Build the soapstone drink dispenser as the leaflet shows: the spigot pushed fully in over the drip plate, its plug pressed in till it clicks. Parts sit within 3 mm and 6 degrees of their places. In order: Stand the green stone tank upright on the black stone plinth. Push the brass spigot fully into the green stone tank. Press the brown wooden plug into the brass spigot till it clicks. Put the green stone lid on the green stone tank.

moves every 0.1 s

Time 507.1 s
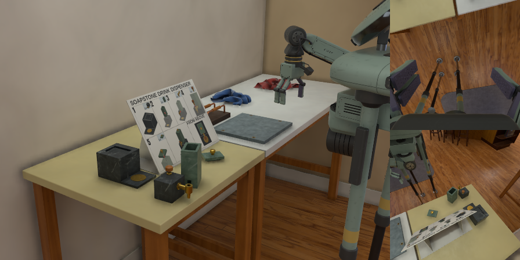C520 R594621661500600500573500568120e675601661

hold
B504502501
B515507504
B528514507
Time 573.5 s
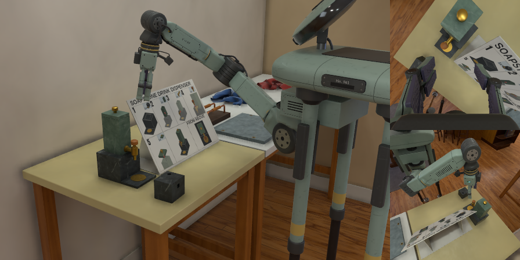C520 R458604622482598497485501599070e534593662

done
